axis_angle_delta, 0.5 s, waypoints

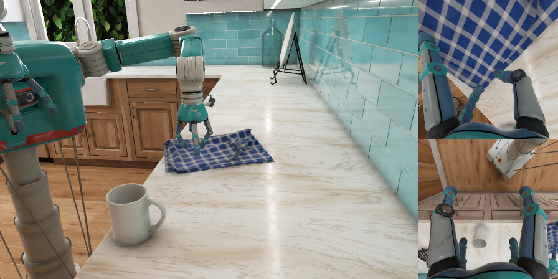R 419 1 233, 0 0 -100, 0 100 0, 126, tips 0 -73 123, 72 0 123, 0 72 123, -72 0 123. L 439 414 70, -1 0 -100, 48 88 -1, 30, tips 0 22 123, 96 0 109, 0 -22 123, -96 0 108. Camera 1141 -23 401, -77 53 -36, 58 81 -3

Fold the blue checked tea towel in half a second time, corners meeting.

right position: 0.0 0.0 0.0
left position: -0.3 -1.7 -0.8; rotation: 0.00 0.01 1.00 7.9; gripper: 2.9; thumb: 0.0 0.0 0.0; index: 0.0 0.0 0.0; middle: 0.0 0.0 0.0
